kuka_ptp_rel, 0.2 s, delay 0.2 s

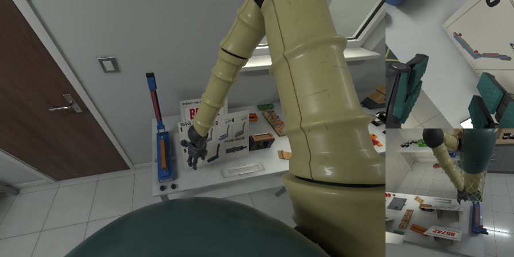R joints 125 3 20 129 -95 -18 62, 512 -83 136, 0 0 -100, 68 -73 0, 61. Torso joints 804. Base. Head -8 49. Camera 127 -10 849, 65 -9 -76, -13 -99 0

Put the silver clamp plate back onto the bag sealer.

PTP_REL {A1 -0.36, A2 3.53, A3 -4.39, A4 0.96, A5 -8.30, A6 0.82, A7 -5.59}
GRIP(68.8)
